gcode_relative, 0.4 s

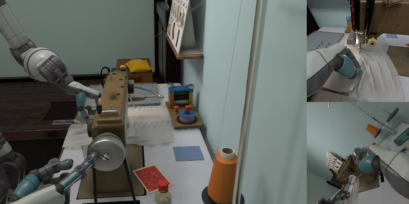R 515 -464 160, -2 100 6, 100 2 0, 0, tips 44 96 117, 41 145 146, 7 50 81. L 481 4 18, 18 -47 -87, -87 -49 9, 0, tips 23 -46 153, 25 -65 153, 9 -54 91. Base. Camera 750 -985 547, -3 91 -41, 100 2 -2

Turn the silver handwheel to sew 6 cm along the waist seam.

T1 G91 G1 X48.9 Y5.1 Z-26.6 A0.0 B0.0 C0.0 S0.5
T1 M100 (index) 2.8 -4.6 0.9
T2 G91 G1 X0.5 Y-0.2 Z0.0
M100 (base) -0.4 -0.2 -0.1
